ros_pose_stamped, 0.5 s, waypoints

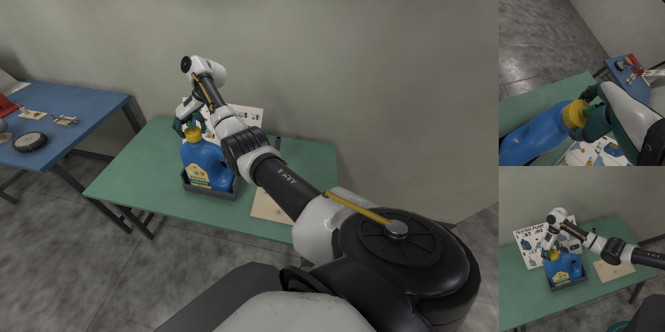R 644 -218 327, -1 0 -100, 35 94 0, 57, tips 15 9 124, 24 80 126, 6 81 125, -10 40 66, -21 39 59. Base. Head -36 49. Camera 61 -49 804, 52 -39 -76, -59 -81 1
pose: {position: {x: 0.6437, y: -0.2180, z: 0.3268}, orientation: {x: -0.178, y: -0.984, z: 0.002, w: 0.002}}
gripper: {position: 0.0567}
thumb: {thumb_x: 0.0151, thumb_y: 0.0087, thumb_z: 0.1245}
index: {index_x: 0.0237, index_y: 0.0800, index_z: 0.1258}
middle: {middle_x: 0.0060, middle_y: 0.0809, middle_z: 0.1252}
ring: {ring_x: -0.0097, ring_y: 0.0400, ring_z: 0.0659}
little: {little_x: -0.0210, little_y: 0.0391, little_z: 0.0593}
base: {forward: 0.0000, left: 0.0000, turn_left: 0.000}
head: {pan: -0.634, tilt: 0.855}

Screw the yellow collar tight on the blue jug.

pose: {position: {x: 0.6436, y: -0.2194, z: 0.3254}, orientation: {x: -0.521, y: -0.853, z: 0.003, w: 0.002}}
gripper: {position: 0.0384}
thumb: {thumb_x: 0.0161, thumb_y: 0.0294, thumb_z: 0.1222}
index: {index_x: 0.0229, index_y: 0.0709, index_z: 0.1241}
middle: {middle_x: 0.0060, middle_y: 0.0696, middle_z: 0.1230}
ring: {ring_x: -0.0096, ring_y: 0.0399, ring_z: 0.0610}
little: {little_x: -0.0202, little_y: 0.0397, little_z: 0.0550}
